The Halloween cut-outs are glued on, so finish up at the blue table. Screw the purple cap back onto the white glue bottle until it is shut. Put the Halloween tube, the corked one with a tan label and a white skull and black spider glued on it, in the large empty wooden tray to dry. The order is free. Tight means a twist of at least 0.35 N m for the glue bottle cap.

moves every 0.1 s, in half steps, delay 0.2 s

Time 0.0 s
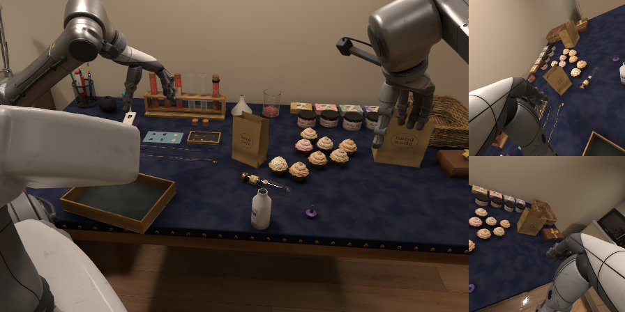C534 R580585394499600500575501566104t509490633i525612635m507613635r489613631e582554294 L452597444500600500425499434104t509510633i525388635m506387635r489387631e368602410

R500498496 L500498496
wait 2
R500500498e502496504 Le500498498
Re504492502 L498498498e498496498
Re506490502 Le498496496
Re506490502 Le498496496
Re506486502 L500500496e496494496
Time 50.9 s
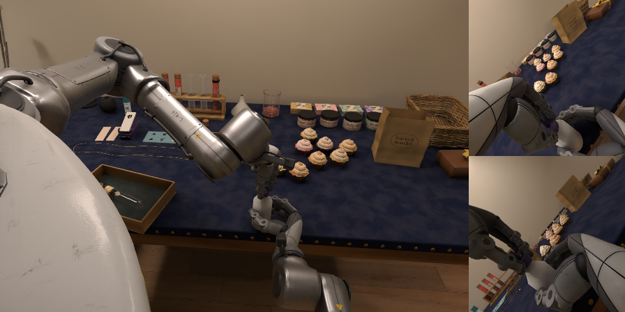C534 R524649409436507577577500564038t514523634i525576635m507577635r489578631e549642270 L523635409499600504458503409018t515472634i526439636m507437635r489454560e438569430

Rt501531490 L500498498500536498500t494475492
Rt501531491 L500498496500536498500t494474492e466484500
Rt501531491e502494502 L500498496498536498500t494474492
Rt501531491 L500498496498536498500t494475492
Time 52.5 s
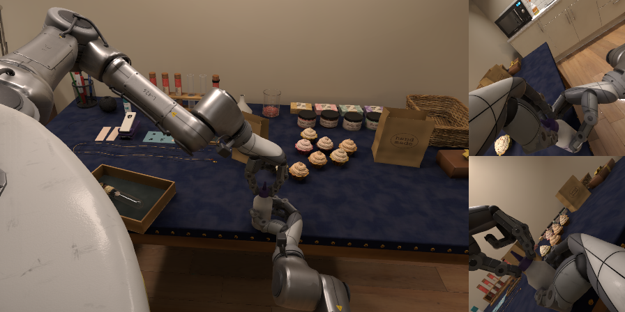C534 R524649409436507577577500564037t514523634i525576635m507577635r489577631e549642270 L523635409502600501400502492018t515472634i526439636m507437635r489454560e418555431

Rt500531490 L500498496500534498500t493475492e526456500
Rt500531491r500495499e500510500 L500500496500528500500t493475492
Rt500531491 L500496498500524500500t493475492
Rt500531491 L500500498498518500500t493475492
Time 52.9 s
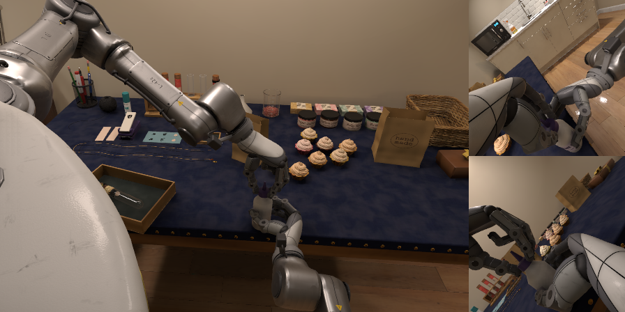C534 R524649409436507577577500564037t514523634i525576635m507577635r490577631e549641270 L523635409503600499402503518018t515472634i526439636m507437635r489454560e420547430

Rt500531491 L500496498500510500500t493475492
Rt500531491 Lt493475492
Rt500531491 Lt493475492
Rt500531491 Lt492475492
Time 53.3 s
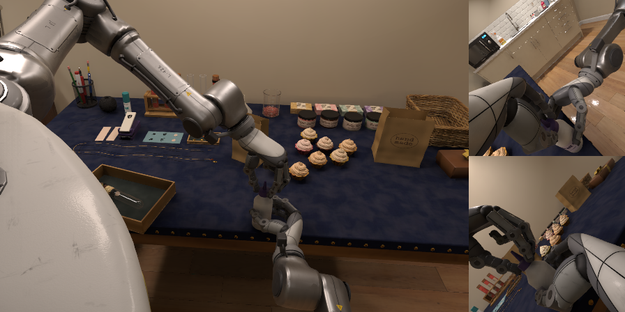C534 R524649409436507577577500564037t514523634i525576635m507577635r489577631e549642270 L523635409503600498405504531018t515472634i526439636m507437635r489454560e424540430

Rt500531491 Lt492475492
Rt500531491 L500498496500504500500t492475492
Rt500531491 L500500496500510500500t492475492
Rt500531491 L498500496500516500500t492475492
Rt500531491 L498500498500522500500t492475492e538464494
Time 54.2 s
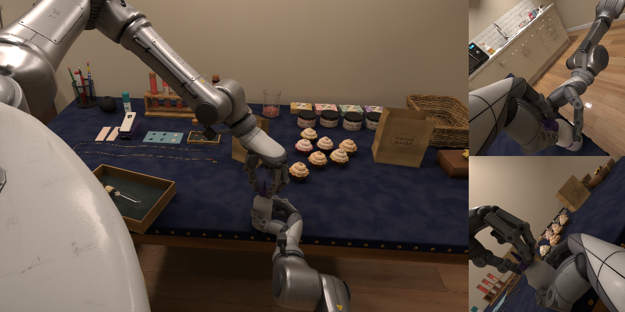C534 R524649409436507577577500564037t514523634i525577635m507577635r489577631e549642270 L523635410504600498411504546018t515472634i526439636m507437635r489454560e430533429

Rt500531491 L498498496500540500500t492475492
Rt500531491 L498498496498540500500t492475492
Rt500531491 L498500496498540502500t492475492
Rt500531491 L498500496500538502500t492475492e532526502
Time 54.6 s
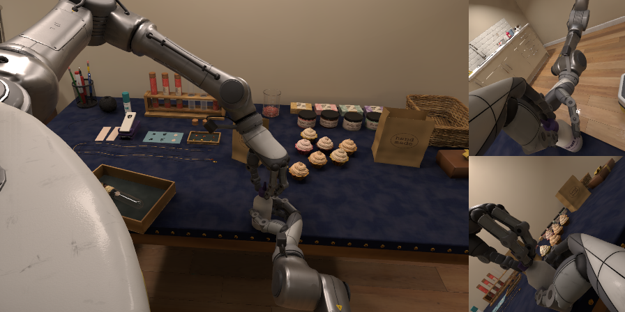C534 R524649409436507577577500564037t514523634i525576635m507577635r489577631e549642270 L523635409503600497428504569018t515472634i526439636m507437635r489454560e430543430

Rt500531491e504498502 L498500498500538500500t492475492
Rt500531491 L498500496500538500500t492475492
Rt500531491 L498500496500540500500t492475492
Rt500531491 L496502496500540502500t492475492
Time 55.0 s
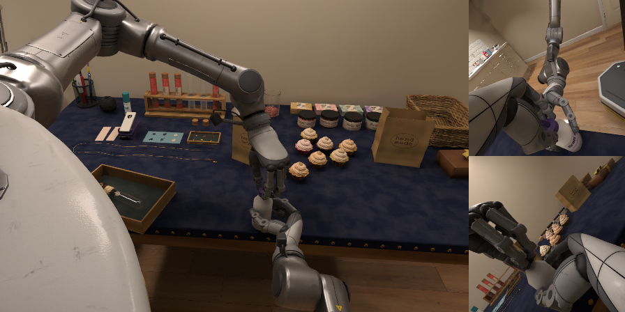C534 R524649409436507577577500564037t514523634i525576635m507577635r489577631e549643270 L523635409502600496447504585018t515472634i526439635m507437635r489454560e434548431

Rt500531491 L498498498500538502500t492475492
Rt500531491 L498498498500538502500t492475492
Rt500531491 L496500496500538500500t492475492e542514497
Rt500531491e504496502 L496500496500538500500t492475492
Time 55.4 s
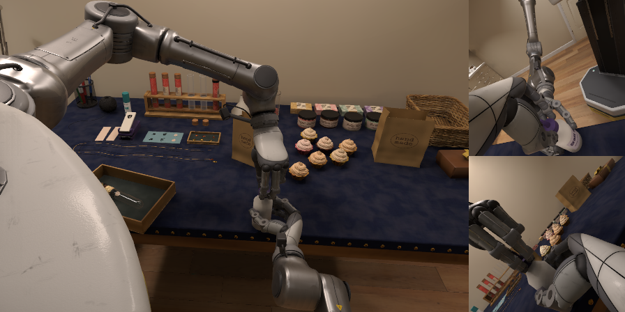C534 R524649409436507577577500564037t514523634i525576635m507577635r489577631e549642270 L523635409501600495476505597018t515472634i526439635m507437635r489454560e441552431

Rt500531491 L498500498500540502500t492475492
Rt500531490 L500500500500540502500t492475492
Rt500531491 L500500500500538500500t492475492
Rt500531491 L498498498500538500500t492475492
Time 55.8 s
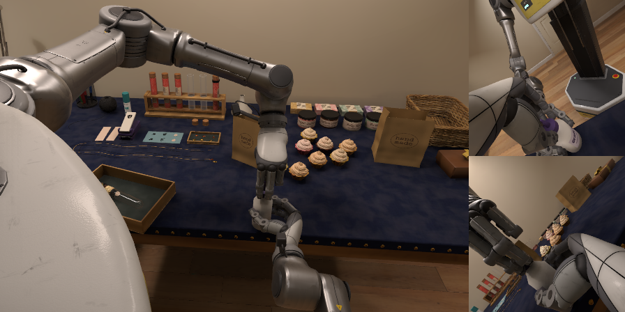C534 R524648409436507577577500564037t514523634i525576635m507577635r489577631e549642270 L523635409500600494505506600018t515472634i526439635m507437635r489454560e448553430

Rt500531491 L498500498500538500500t492475492
Rt500531491 L498500498502538500500t492475492
Rt500531491 L500500498502538500500t492475492e541502489
Rt500531491 L500498498500538502500t492475492
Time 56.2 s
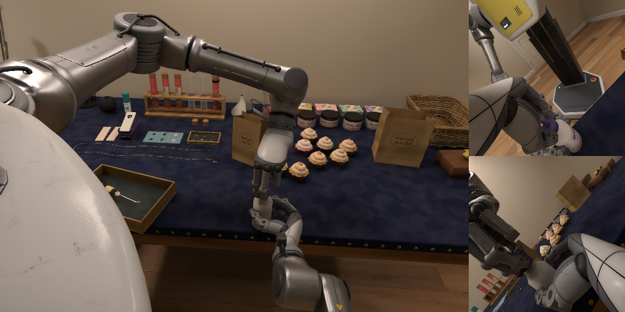C534 R524649409436507577577500564037t514523634i525576635m507577635r489577631e549642270 L523635409499600494532506594018t515472634i526439635m507437635r489454560e455556428

Rt500531491 L498498498500536502500t492475492e539498488
Rt500531491 L498500498500532500500t492475492
Rt500531491 L498500498502526500500t492475492e527496492
Rt500531491e502506502 L498500498502518500500t492475492
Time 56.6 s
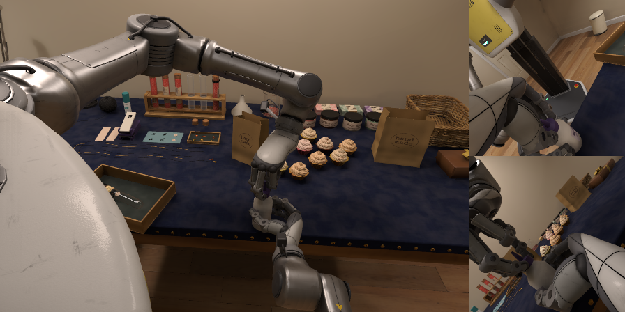C534 R524649409436507577577500564037t514523634i525576635m507577635r489577631e549641270 L523636409497600494557507582018t515472634i526439635m507437635r489454560e462556426

Rt500531491 L500498498500512500500t492475492
Rt500531491 Lt492475492
Rt500531491 Lt492475492i498513495
Rt500531491 Lt492475492
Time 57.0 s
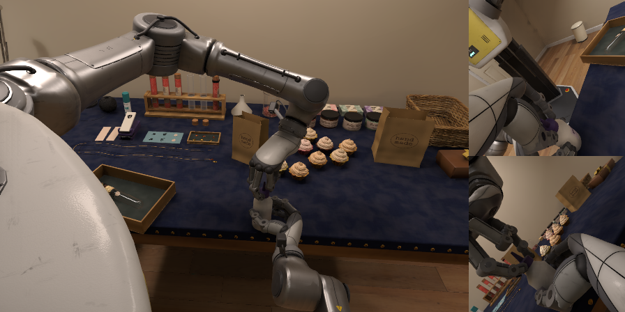C534 R524649409436507577577500564037t514523634i525576635m507577635r489577631e549642270 L523636409496600494569506572018t515472634i526439635m507437635r489454560e465556425

Rt500531491 Lt492475492
Rt500531491 L498498496502500500500t495487497i498506498m499505498
Rt500531491 Lt500501500i499500500m500501500
Rt500531491 L500500498i499499500m500499500
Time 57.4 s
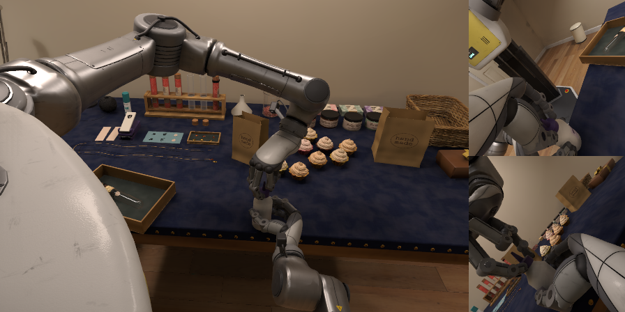C534 R524649409436507577577500564037t514523634i525576635m507577635r489577631e549642270 L523636409496600494569507572017t515472634i527440635m508437635r489454560e465556425

Rt500531491 Li499499500
Rt500531491 Lt500500499i499499500m500499500
Rt500531491 Lt500501500i500499500m500499500
Rt500531491 L498498498t499504500i500495500m500495500r500500501
Rt500531491 Lt499507500i500487499m500487499r500502505
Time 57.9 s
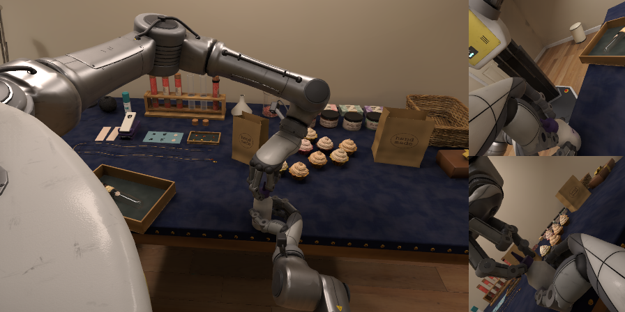C534 R524649409436507577577500564037t514523634i525576635m507577635r489577631e549642270 L523636409496600495569506572022t515474634i526437636m507435635r489454560e465556425

Rt500531491 Lt499508500i499483499m500484499r500503507
Rt500531491 Lt499507500i500486500m500488500r500503507
Rt500531491 Lt500503500r500501506
Rt500531491 Lt500499500r500500504
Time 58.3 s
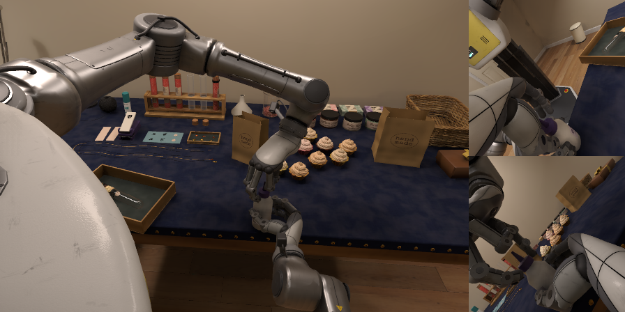C534 R524649409436507577577500564037t514523634i525576635m507577635r489577631e549642270 L523636409496600495569506572043t513482634i526423635m507421634r489456565e465556425

Rt500531491
Rt500531491 Lt500497500m499500500r500500502
Rt500531491 L500498496r500500501
Rt500531491 Le498528500
Rt499531491 Le490550501
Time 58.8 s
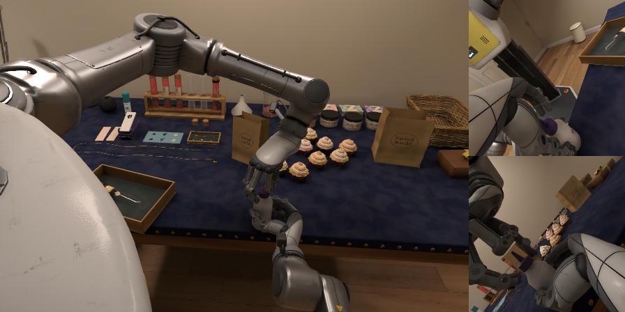C534 R524649409436507577577500564037t514523634i525576635m507577635r489577631e549642270 L523636409496600495569506572047t513482634i526418636m507418635r489457571e465556425

Rt499531491e504496502 Le488556501
Rt499531491 L498498498500498500500e492548499
Rt499531491 L498500496500494500500
Rt499531491 L500498498500488500500e500500500
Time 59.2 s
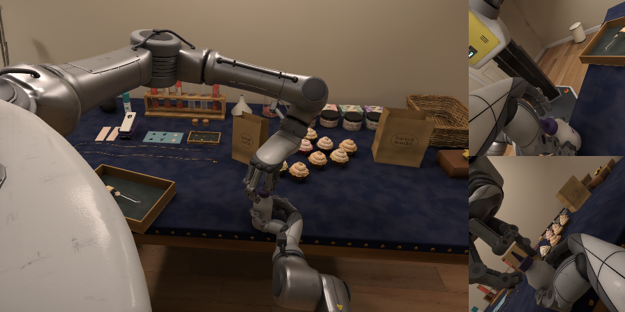C534 R524648409436507577577500564037t514523634i525576635m507577635r489577631e549641270 L523635409496600495569506572046t514480634i526418636m506418635r489457571e462563425

Rt499531491 L500498496500480500500
Rt499531491 L500496496502474500500
Rt499531491 L500498496502468500500
Rt499531491 L500498496500466500500
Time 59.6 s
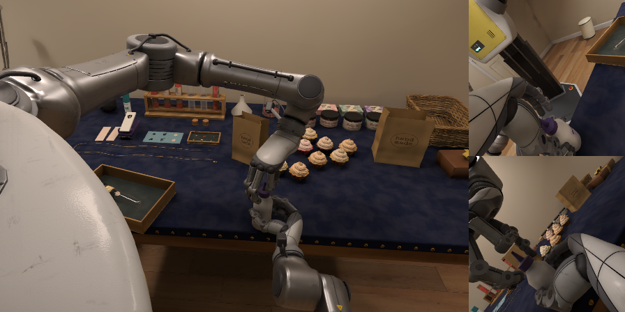C534 R524649409436507577577500564037t514523634i525576635m507577635r489577631e549642270 L523636409497600495560506580046t514480634i526418636m506418635r489457571e460565426

Rt499531491 L500498496500464500500
Rt499531491 L500498496500464500500
Rt499531491 L500498496500462500500
Rt499531491 L500496496500464500500
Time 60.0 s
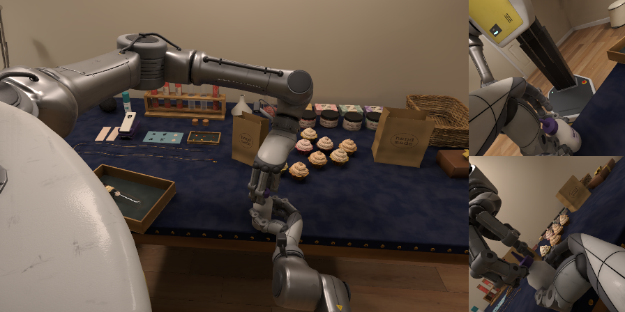C534 R524649409436507577577500564037t514523634i525576635m507577635r489577631e549642270 L523636409497600495541506591046t514480634i526418636m506418635r489457571e455565428

Rt499531491 L500496498500464500500
Rt499531491 L500498498500464498500
Rt499531491 L500498498500462498500
Rt499531491 L500498496500462500500
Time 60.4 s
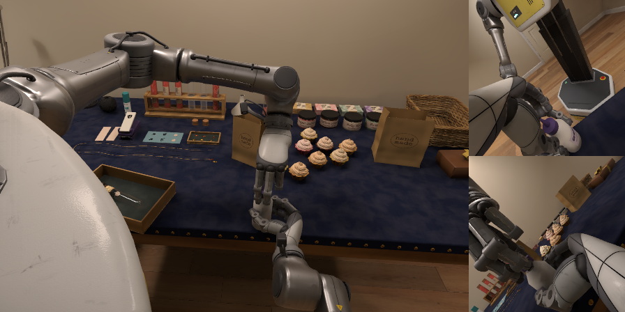C534 R524649409436507577577500564037t514523634i525576635m507577635r489577631e549642270 L523636409498600494512506599046t514480634i526418636m506418635r489457571e448565429

Rt499531491 L500498496500464500500
Rt499531491 L500498498500464500500
Rt499531491 L500498498500464498500
Rt499531491 L500498498502464498500
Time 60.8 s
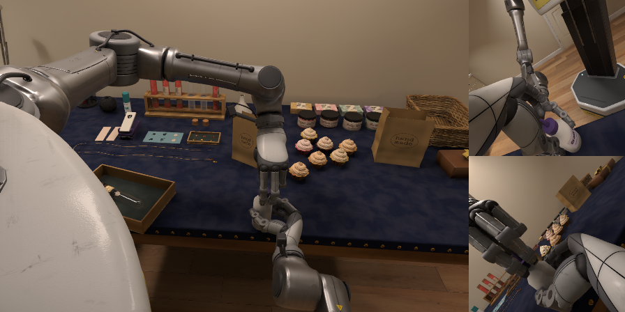C534 R524649409436507577577500564037t514523634i525576635m507577635r489577631e549642270 L523636409500600495488505599046t514480634i526418636m506418635r489457571e440565430

Rt499531491 L500498496502464500500e470488502
Rt499531491e502500502 L502498496500462500500
Rt499531491 L500498498500464498500
Rt499531491 L498498500500464498500
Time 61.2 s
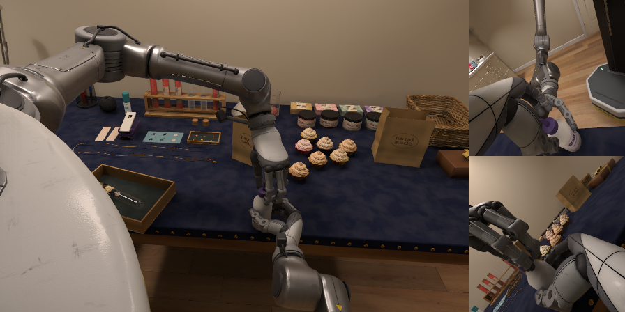C534 R524649409436507577577500564037t514523634i525576635m507577635r489577631e549642270 L523636409501600496458504591046t514480634i526418636m506418635r489457571e433563431

Rt499531491 L498502498500464500500
Rt499531491 L500500498502462500500
Rt499531491 L502498498502464500500
Rt499531491 L502498498502464500500
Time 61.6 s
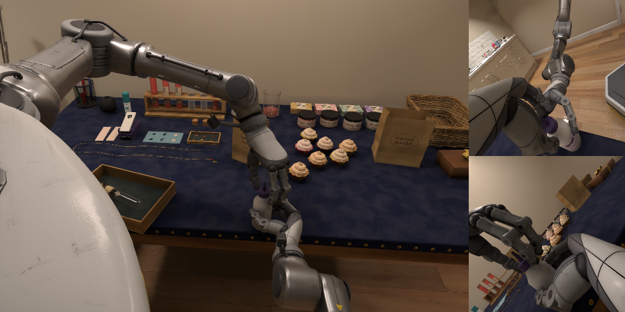C534 R524649409436507577577500564037t514523634i525576635m507577635r489577631e549642270 L523636409502600496435504576046t514480634i526418636m506418635r489457571e426560431

Rt499531491 L500500498502464500500
Rt499531491 L500500498502462498500e484486499
Rt499531491e502498502 L500498498500464498500
Rt499531491 L500498496500464498500
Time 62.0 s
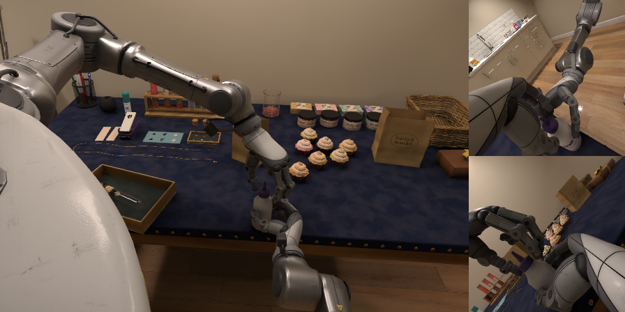C534 R524649409436507577577500564037t514523634i525576635m507577635r489577631e549642270 L523636410502600498417503556046t514480634i526418636m506418635r489457571e422557431

Rt499531491 L500500498502464500500
Rt499531491 L500498498502464500500
Rt499531491 L500500496502462500500
Rt499531491 L500498496500464498500
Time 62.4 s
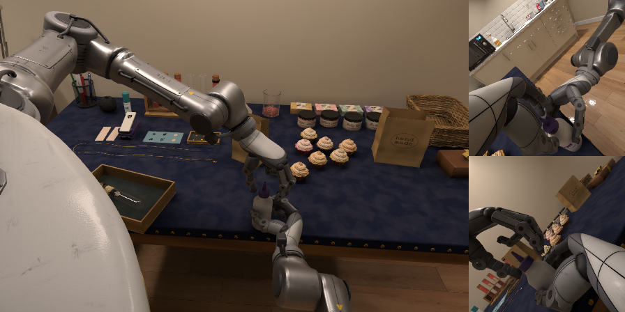C534 R524649409436507577577500564037t514523634i525576635m507577635r489577631e549642270 L523636409502600499405503532046t514480634i526418636m506418635r489457571e418557431

Rt499531491 L500498498500466498500
Rt499531491 L500498500502472500500
Rt499531491 L500498498502478500500
Rt499531491 L500498498502486500500e502510500
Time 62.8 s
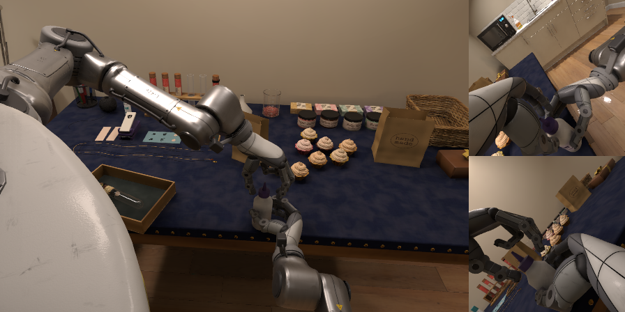C534 R524649409436507577577500564037t514523634i525576635m507577635r489577631e549642270 L523636409503600499400503506046t514480634i526418636m506418635r489457571e414564430

Rt499531491e502496502 L500498496500494500500
Rt499531491 L500498496500498500500
Rt499531491
Rt499531491
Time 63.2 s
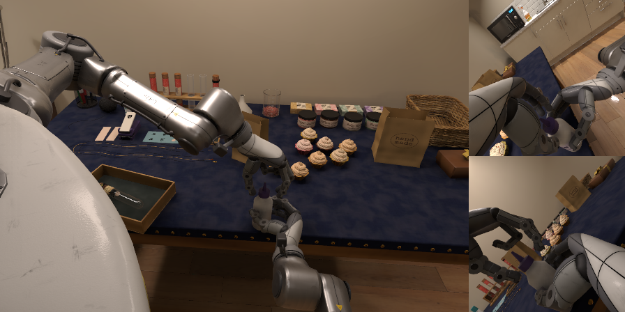C534 R524648409436507577577500564037t514523634i525576635m507577635r489577631e549642270 L524636409503600500400503497046t514480634i526418636m506418635r489457571e414566430

Rt499531491 Lt500498500i499503500m500501500
Rt499531491 Lt501495500i499505500m500504500
Rt499531491 Li500505500
Rt499531491 Lt501496500i500505500m500504500
Rt499531491 Lt501497500i500505500m500504500
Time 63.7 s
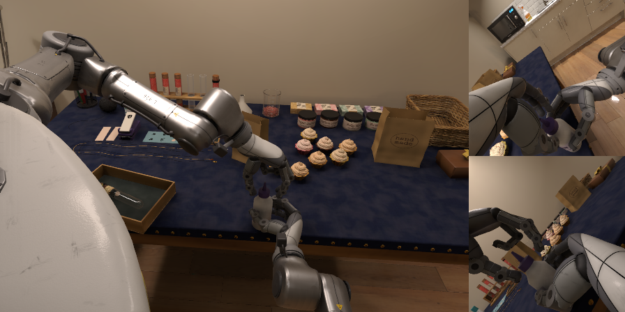C534 R524649409436507577577500564037t514523634i525576635m507577635r489577631e549642270 L523636409503600500400503497042t514479634i525421636m506419635r489457571e414566430

Rt499531491 Lt501497500i500505500m500504500
Rt499531491 Lt501497500i500505500m500504500
Rt499531491 Lt500501500i500506500m500504500
Rt499531491 Li500506500m500504500
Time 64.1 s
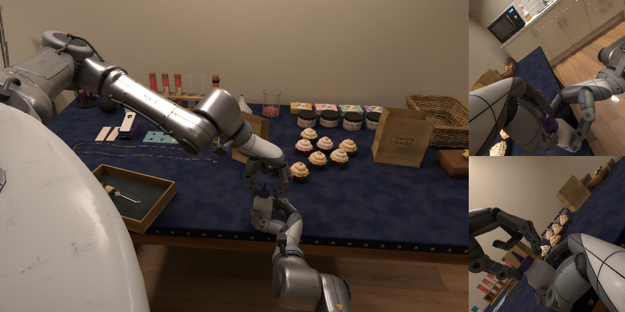C534 R524649409436507577577500564037t514523634i525576635m507577635r489577631e549642270 L523636409503600500400503497032t514475634i525427636m506425635r489457571e414566430

Rt499531491 Li500506500m500504500
Rt499531491 Li500506500m500504500
Rt499531491 Li500506500m500504500
Rt499531491 Lm500504500
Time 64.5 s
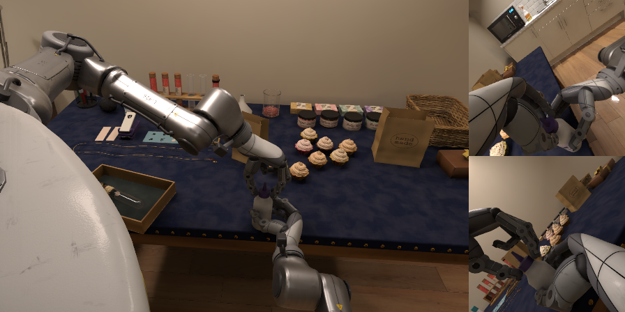C534 R524649409436507577577500564037t514523634i525576635m507577635r489577631e549642270 L523636409503600500400503497028t514475634i526433636m506429635r489457571e414566430

Rt499531491 Li500500499m500504500
Rt499531491 Lm500504500
Rt499531491 Lm500504500
Rt499531491 Lm500504500
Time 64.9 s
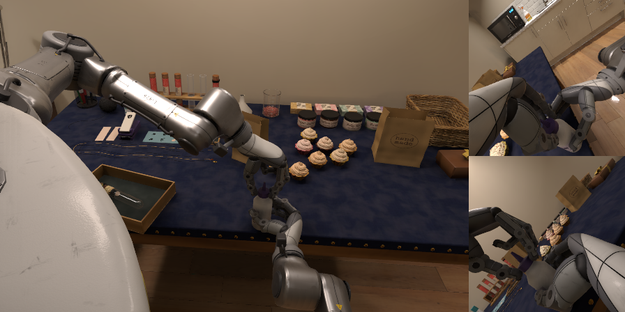C534 R524649409436507577577500564037t514523634i525576635m507576635r489577631e549642270 L524636409503600500400503497024t514476634i526438636m506434635r489457571e414566430

Rt499531491 Lt500497500m501500500
Rt499531491 Lt501485497i499506498m500505497r500500498
Rt499531491 Lt502482497i498507498m500506497r500500497
Rt499531491 L498498498500506500500t501483496i498508497m499508496r500500497
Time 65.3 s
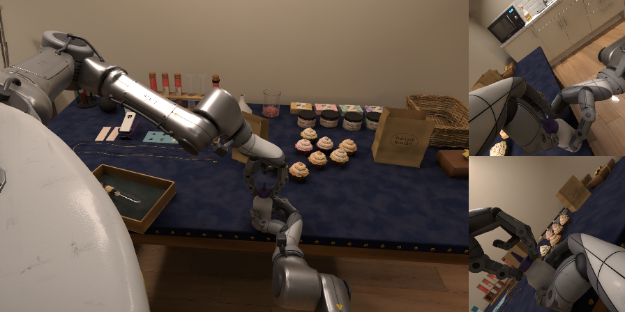C534 R524649409436507577577500564037t514523634i525576635m507576635r489577631e549642270 L523636409503600500400503497023t514475634i526436635m507437636r489457571e414566430

Rt499531491 L500498498500512500500t501481495i498510497m499509496r500500497
Rt499531491 L500498496500518500500t502478494i498512496m499511495r500500497
Rt499531491 L500498496500526500500t501479494r500500497
Rt499531491 L500500496500532500500t502477493i498513495m500512495r500500497
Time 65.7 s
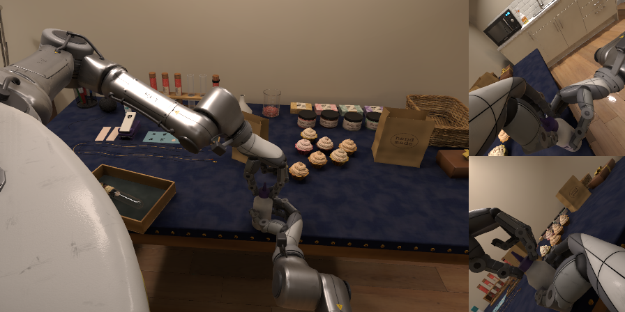C534 R524649409436507577577500564037t514523634i525576635m507576635r489577631e549642270 L523636409503600500400503502019t515473634i525437635m506437635r489457568e414565430

Rt499531491 L500498496500534500500t502477493m500511495r500499497
Rt499531491 L498498496500534500500t502474492i497514495m500512494r500499497
Rt499531490 L498498498498536500500t501477494i497512496m499511495r500499497
Rt499531490 L498498496498536500500t501477494r500499498
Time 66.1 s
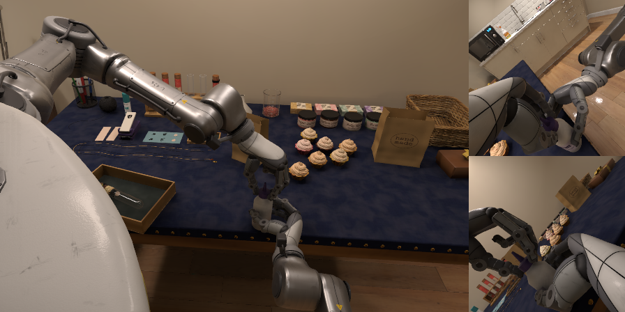C534 R524649409436507577577500564037t514523634i525576635m507576635r489577631e549642270 L524637409503600499403503523018t515472634i526438635m507438635r489456564e416559430

Rt499531491 L498500496500536500500t502476493i497513495m499512495
Rt499531491 L498500496500536500500t502473491i497515494m500513494r500498499
Rt499531491 L498498496500536500500t501476493i497514495m500512495e528500504
Rt499531490e502498502 L498500496500536500500t502473491i497515494m500513493
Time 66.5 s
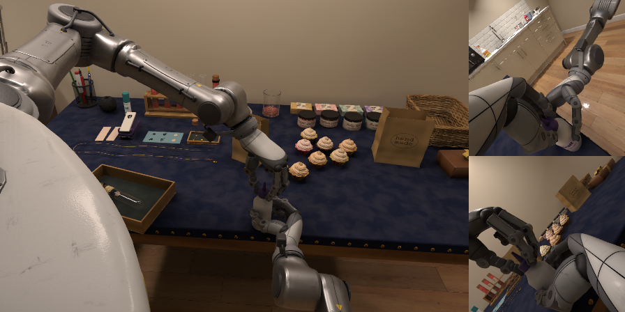C534 R524649409436507577577500564037t514523634i525576635m507576635r489577631e549642270 L523637409503600498412504548018t515472634i526437636m506438635r489455561e420553431

R500498496500500500500t499531490m499491497 L500498496500536500500t502470489i497516493m500515492e528516502
Rt499531490e504510502 L498500496498534502500t502468488i497517492
R500496498t499531491 L500496498500528502500t502469489i496517493
Rt499532491m500492498 L498498496500522500500t502468489
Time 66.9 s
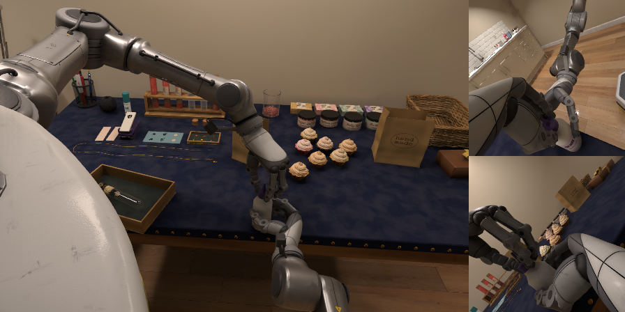C534 R524649409437507577577500563036t514523634i525575635m507576635r490577631e548643270 L523637409503600497427505569017t515472634i526438635m507438635r489453560e425555431

Rt499532490 L496500496500516500500t502468489
Rt499532490 Lt502468488m498514493
Rt499532490i498485496 Lt502468488
Rt499532490 Lt502468488
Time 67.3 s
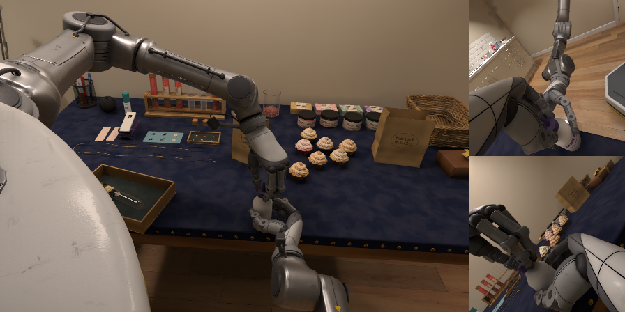C534 R524649409437508577578500563037t514522634i525575635m506576634r490576631e547643269 L523637409503600496439505579018t515472634i524437635m508439635r489453560e428556431

Rt499532490 Lt502468489
Rt499532490 L500498498500504500500t502469489
Rt499532490 L500498496500510500500t502469489
Rt499531491i499485496 L498500498500514500500t502469489
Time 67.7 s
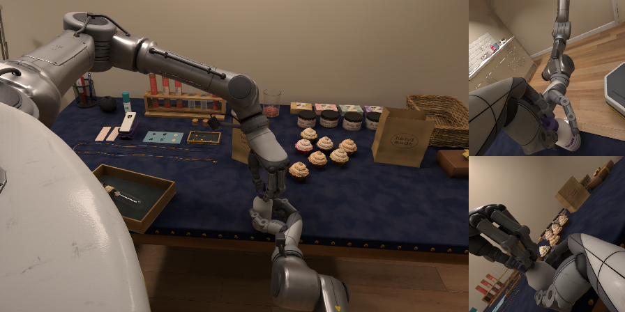C534 R524649409437508577578500563036t514523634i524575635m506576634r490576631e547643270 L523637409502600496440505580018t515472634i524437636m507438635r489453560e428557431

Rt499530491 L498500498502516500500t501469489
Rt499531491 L498498498502516500500t501469489
Rt498530491 L496498498500516502500t501469489m498515493
Rt498530491 L498498498500516502500t501469489
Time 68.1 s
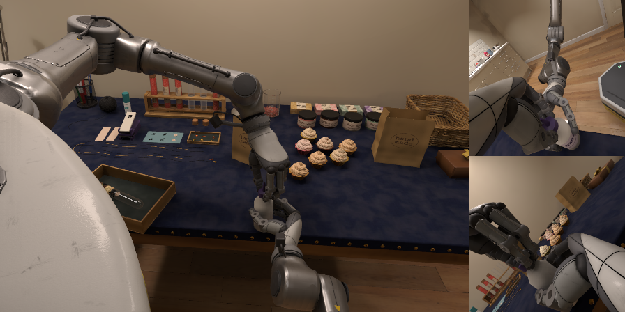C534 R524649409437508577577500563034t514524634i525574635m506575635r490577631e547643270 L524636409502600496448505585018t515472634i524437636m508438635r489453560e430558431

Rt498529491 L498500498500516500500t501469489
Rt498529491 L498498498502516500500t501469489
Rt498529491 L498498500502516500500t501469489m500514493
Rt498529491r500495499 L500500500500516500500t501469489
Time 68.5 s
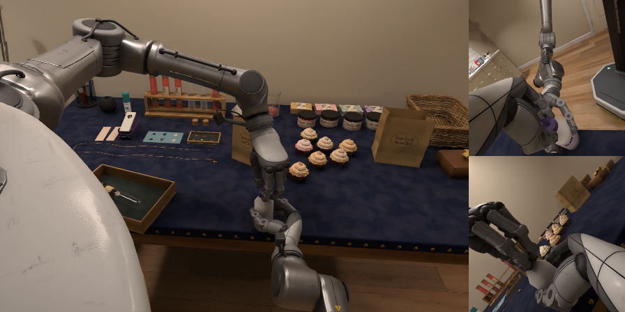C534 R524649409437507577577500563033t514525634i525574635m506575635r490576631e548643270 L523636409502600495457506590017t515471634i524437636m505439635r489453560e432559431

Rt498529491 L500500498t500469489
Rt498529491 L500498498502504502500t500469489
Rt497528491i499483495m500491498r499495499 Lt500469489
Rt497527491 Lt500469489i498518493
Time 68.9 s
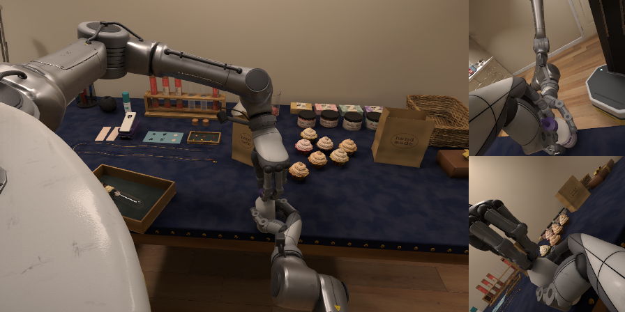C534 R524649410437507577577500563028t515529633i525572634m506573634r490575631e548643270 L524636409502600494465506593018t515472634i524437635m505438635r489453560e435561431

Rt498519494i499488497m500494498r500496499 L496500500t500469489
Rt499506498i499497499m500499499r501499500 Lt499469489
Rt500499500i499501500m500501500r501501500 Lt499469489i498517493
Ri499502500m500502500r500502500 Lt499469489
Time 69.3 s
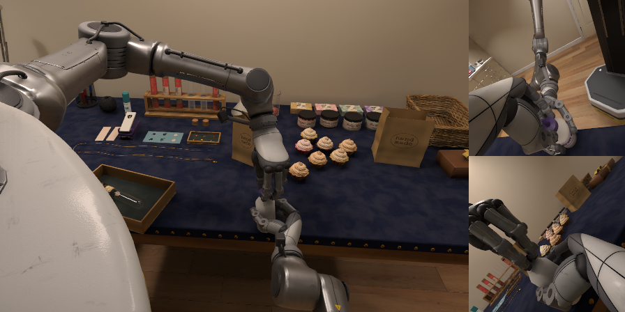C534 R524649410436507577577500564027t515528633i525572634m507572635r489575631e548642270 L524636409501600494465506594017t515472634i525438636m505438635r489453560e435561431

Rm500502500r500502500 Lt499469489i497516493m500513494
Rt500501500i500501500m500502500r500502500 Lt499469489i496515494
Rt500499499i500503500m500504499r500504500 Lt499469489
Rt499494500i501509501m500508500r500508500 Lt499469489
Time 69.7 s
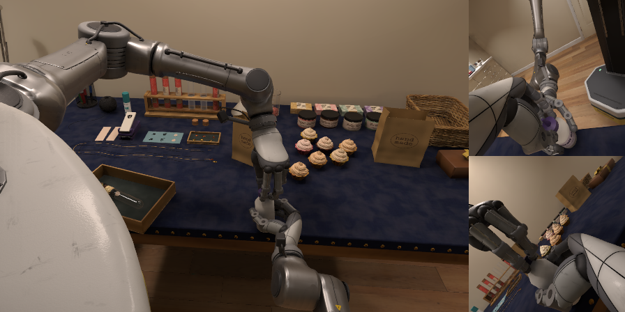C534 R524649409436507577577500564033t514525634i524574635m507575635r490577631e548642270 L524636409501600494465506594017t515472634i527438635m505439634r489453560e435561431

Rt498489500i500514500m500511500r499510500 Lt499469489
Rt498485500i500513500m500512501r499511500 Lt499469489
Rt498488500i500512500m500511501r499511500 Lt498469489
Rt499492500m500508500 Lt498469489
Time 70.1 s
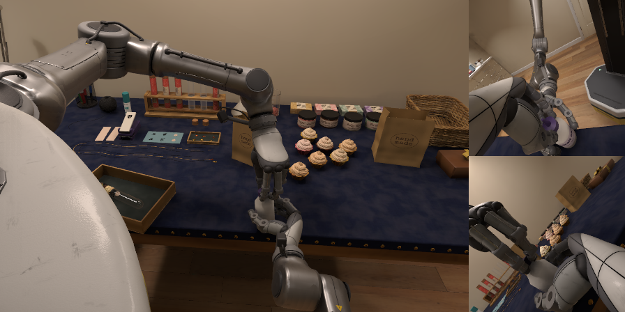C534 R524649409436507577577500564051t513517634i525585635m507585635r489586631e549642270 L524636409501600495465505594017t515472634i527438635m505439634r489453560e435561431

Rm500505500 Lt498469489
Lt498469489
Lt498469489
Lt498469489
Lt498469488i495516493m501512495
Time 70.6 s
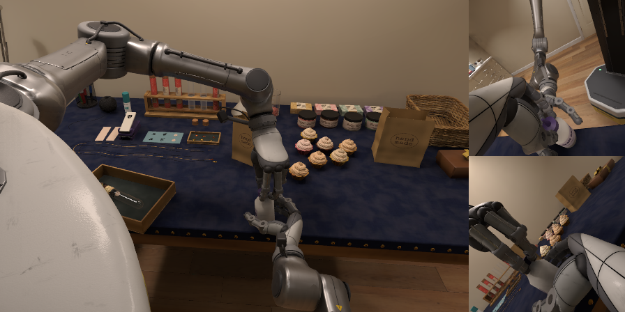C534 R524649409436507577577500564072t511507634i525594635m507595635r488595631e549642270 L523636409501600495465505594017t515472634i527438635m505439634r489453560e435560431

Lt498469488
Lt498469488
Lt498468488
Lt496477493i497513495m499510496
Lt496479494m499509496
L500496498t496479494
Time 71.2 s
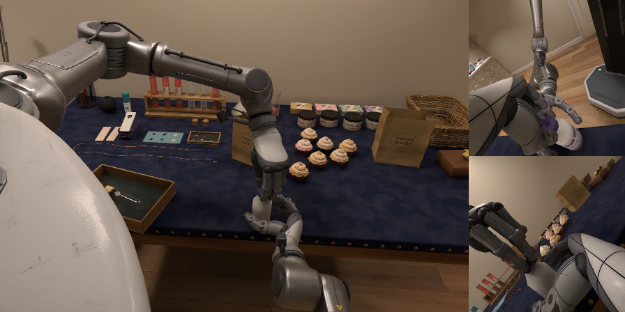C534 R524649409436507577577500564072t511507634i525594635m507595635r488595631e549642270 L523636409501600495465505594018t515471634i526437635m507438636r489453560e435560431

L500494500500498500500t496478493
L498492500502492498500t496478493
L498494498502486498500t496478493
L496496498502478498500t496478493
L496498500502472498500t496478493e476484500
